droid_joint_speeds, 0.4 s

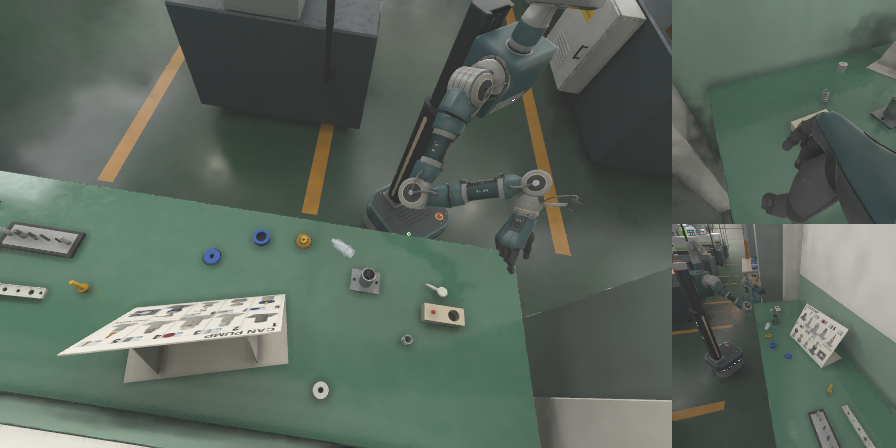R joints 26 41 -19 126 3 -113 112, 529 -294 962, 58 7 -81, 12 -99 0, 37, tips 15 11 124, 15 83 125, 6 43 75, -10 40 66, -21 39 60. Torso joints 660. Base. Camera 493 -955 1753, -36 31 -88, 53 84 8

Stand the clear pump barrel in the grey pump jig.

[-0.11, 0.42, 0.40, -0.42, 0.57, 0.19, -0.55, 0.42, 0.000, -0.013, 0.000, 0.000, 0.014, 0.000, 0.000, 0.000, 0.000, 0.000, 0.000, 0.000, 0.000, 0.000, 0.000, 0.004, 0.000, 0.000, 0.000]
